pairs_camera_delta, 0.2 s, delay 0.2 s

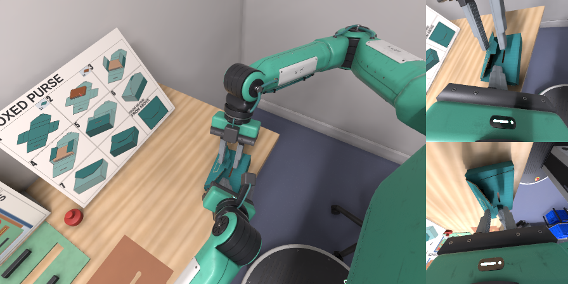R 42 48 646, -13 86 49, 93 28 -24, 29. L 30 108 646, -6 -32 95, 85 48 21, 0. Base. Camera 645, -6 -56 -82

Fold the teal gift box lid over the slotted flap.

R: position x=+3 y=+3 z=+4 rotation rx=+0.0 ry=+0.1 rz=-0.1 grip=-1 | L: position x=-1 y=+0 z=+1 rotation rx=+0.0 ry=-0.1 rz=-0.2 grip=+1 | base forward=+0 left=+0 turn_left=+0.0
